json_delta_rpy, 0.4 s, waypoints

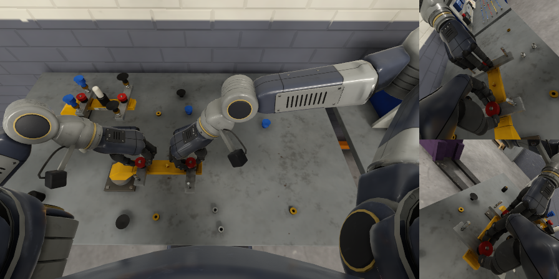R 291 55 135, 0 0 -100, -23 97 0, 23, tips 15 25 125, 24 63 126, 6 63 126, -10 40 66, -21 39 59. L 293 192 135, 0 0 -100, -23 97 0, 24, tips 15 -26 125, 24 -65 125, 6 -65 125, -10 -40 65, -21 -39 59. Base. Head 0 60. Camera 99 1 595, 50 0 -87, 0 -100 0

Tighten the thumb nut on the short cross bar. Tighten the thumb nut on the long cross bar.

{"right": {"position": {"x": 0.2, "y": -1.2, "z": -0.9}, "rotation": {"roll": -0.3, "pitch": -0.4, "yaw": -10.8}, "grip": 0.06, "thumb": {"thumb_x": 3.0, "thumb_y": 33.0, "thumb_z": -13.0}, "index": {"index_x": -2.5, "index_y": -11.3, "index_z": -5.0}, "middle": {"middle_x": -0.7, "middle_y": -12.2, "middle_z": -6.6}, "ring": {"ring_x": 0.1, "ring_y": -0.1, "ring_z": -5.2}, "little": {"little_x": 0.8, "little_y": 1.1, "little_z": -4.2}}, "left": {"position": {"x": 0.0, "y": -0.8, "z": -0.1}, "rotation": {"roll": 0.0, "pitch": 0.1, "yaw": -11.1}, "grip": 0.06, "thumb": {"thumb_x": 3.1, "thumb_y": -30.9, "thumb_z": -11.7}, "index": {"index_x": -1.8, "index_y": 15.3, "index_z": -5.4}, "middle": {"middle_x": -1.1, "middle_y": 13.1, "middle_z": -5.8}, "ring": {"ring_x": 0.0, "ring_y": 0.0, "ring_z": -4.3}, "little": {"little_x": 1.4, "little_y": 0.0, "little_z": -4.1}}, "base": {"forward": 0.1, "left": 0.0, "turn_left": 0.0}}
